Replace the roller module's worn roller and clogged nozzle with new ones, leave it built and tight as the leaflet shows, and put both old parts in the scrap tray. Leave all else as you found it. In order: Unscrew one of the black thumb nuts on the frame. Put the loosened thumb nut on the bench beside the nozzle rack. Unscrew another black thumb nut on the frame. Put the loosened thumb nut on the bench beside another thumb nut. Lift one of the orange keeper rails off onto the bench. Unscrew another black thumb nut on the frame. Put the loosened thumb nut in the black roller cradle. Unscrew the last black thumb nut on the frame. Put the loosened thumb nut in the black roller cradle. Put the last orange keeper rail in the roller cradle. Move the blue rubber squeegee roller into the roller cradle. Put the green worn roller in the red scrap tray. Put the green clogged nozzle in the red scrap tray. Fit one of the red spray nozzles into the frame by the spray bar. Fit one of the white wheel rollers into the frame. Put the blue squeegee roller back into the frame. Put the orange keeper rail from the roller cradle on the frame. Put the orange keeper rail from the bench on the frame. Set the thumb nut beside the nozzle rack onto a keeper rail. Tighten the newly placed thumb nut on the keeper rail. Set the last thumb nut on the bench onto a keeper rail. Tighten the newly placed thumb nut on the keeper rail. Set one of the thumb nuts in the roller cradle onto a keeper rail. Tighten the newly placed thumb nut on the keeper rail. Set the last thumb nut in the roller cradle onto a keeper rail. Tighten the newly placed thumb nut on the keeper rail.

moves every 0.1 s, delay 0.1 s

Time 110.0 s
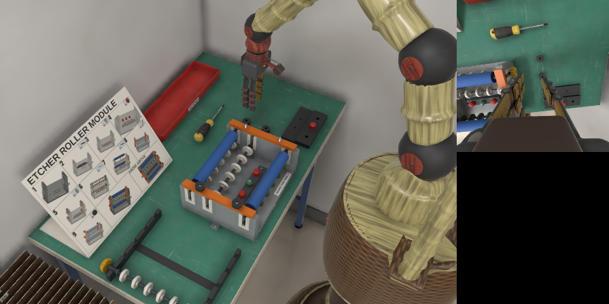C550 R524768534499600501556500583042e570625477

R509500455500496500500
R509499454499496500500
R511499455499496500500
R511500458499497500500
R507499474499498500500
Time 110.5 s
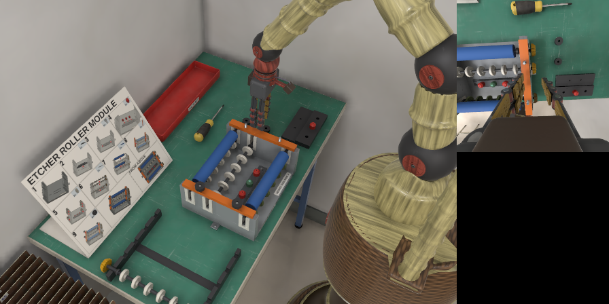C550 R529768510499600501550499587042e574617464

R502499491
hold
hold
hold
hold
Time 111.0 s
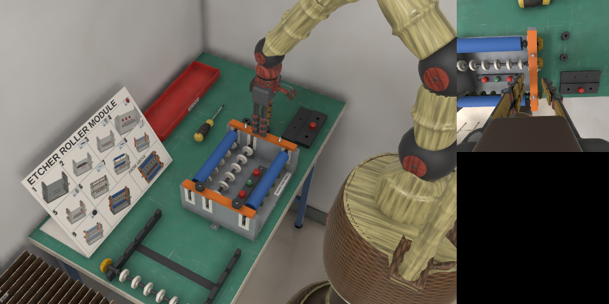C550 R530768506499600500549500587042e574615461

R502498499
hold
hold
R501498500
hold
hold
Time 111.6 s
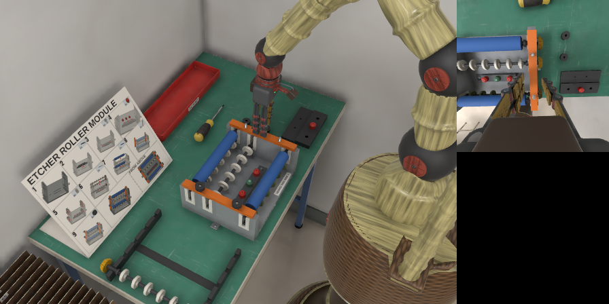C550 R530768506499600500549500587042e574615461

R501507499
R500516500
R500519500
R499517500
R500510499
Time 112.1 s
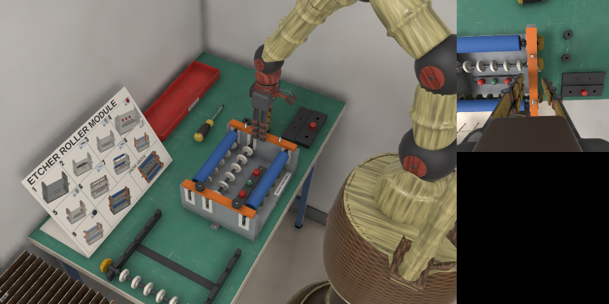C550 R530775506500600500549500587042e572619464

hold
hold
hold
hold
hold
